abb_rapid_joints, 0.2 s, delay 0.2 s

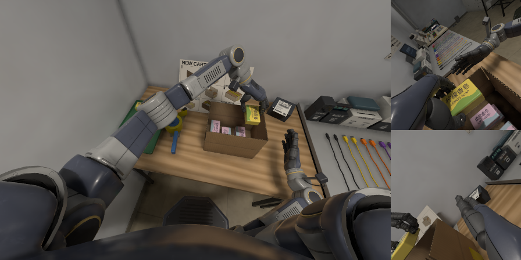R joints 63 -16 -1 101 92 -67 -5, 409 -327 933, 73 68 0, 68 -73 0, 29, tips 55 104 75, 26 143 96, 5 153 102, -18 145 97, -40 123 85. L joints -18 79 -53 36 88 -79 -56, 504 -210 1010, -5 -6 -100, 24 97 -7, 49, tips 16 -26 124, 21 -91 126, 4 -89 125, -13 -87 122, -27 -88 109. Torso joints 586. Base. Head 3 56. Camera 104 2 1435, 56 3 -83, 6 -100 0
T_ROB_R: MoveAbsJ [62.6,-15.8,-1.5,101.1,91.6,-67.3,-5.1], vmax, fine, tool0;
T_ROB_R: g_MoveTo 29.4;
T_ROB_R: Set_thumb [54.9,103.6,74.8];
T_ROB_R: Set_index [26.5,143.1,96.4];
T_ROB_R: Set_middle [4.8,152.8,102.2];
T_ROB_R: Set_ring [-17.6,145.3,97.1];
T_ROB_R: Set_little [-40.0,122.7,85.4];
T_ROB_L: MoveAbsJ [-18.2,79.4,-53.1,35.6,88.1,-79.4,-56.4], vmax, fine, tool0;
T_ROB_L: g_MoveTo 49.1;
T_ROB_L: Set_thumb [15.6,-26.2,123.7];
T_ROB_L: Set_index [20.8,-91.4,126.1];
T_ROB_L: Set_middle [4.0,-89.0,125.1];
T_ROB_L: Set_ring [-12.6,-86.8,121.7];
T_ROB_L: Set_little [-27.4,-88.4,108.8];
Set_torso [586.3];
Set_base [0.0,0.0,0.0];
Set_head [3.5,56.1];

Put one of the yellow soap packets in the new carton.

T_ROB_R: g_MoveTo 29.2;
T_ROB_R: Set_thumb [54.7,104.0,74.7];
T_ROB_R: Set_index [26.5,143.5,97.2];
T_ROB_R: Set_middle [4.6,152.9,102.2];
T_ROB_R: Set_ring [-17.5,144.8,97.5];
T_ROB_R: Set_little [-39.9,122.6,85.5];
T_ROB_L: MoveAbsJ [-18.2,78.2,-53.0,35.6,87.7,-78.5,-57.1], vmax, fine, tool0;
T_ROB_L: g_MoveTo 34.5;
T_ROB_L: Set_thumb [17.1,-62.3,108.6];
T_ROB_L: Set_index [21.0,-69.5,125.9];
T_ROB_L: Set_middle [3.8,-74.3,123.2];
T_ROB_L: Set_ring [-12.7,-81.1,121.3];
T_ROB_L: Set_little [-27.5,-88.4,108.8];
Set_base [0.0,0.1,0.0];
